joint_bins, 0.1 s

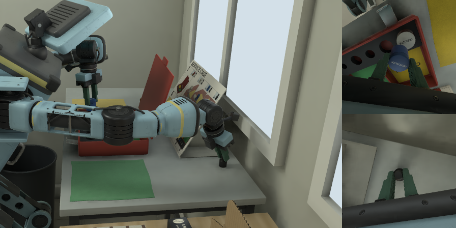R joints 121 26 -86 47 -90 64 -7, 774 -245 882, 42 22 -88, 46 -89 0, 17. L joints 125 37 -69 139 104 -101 65, 328 125 958, 9 -6 -99, 62 79 1, 39. Torso joints 330. Base. Camera 275 -1501 1533, 22 91 -36, 98 -20 7

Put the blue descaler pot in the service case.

128 128 128 128 128 128 128 30 126 118 124 126 122 131 133 79 128 128 128 128
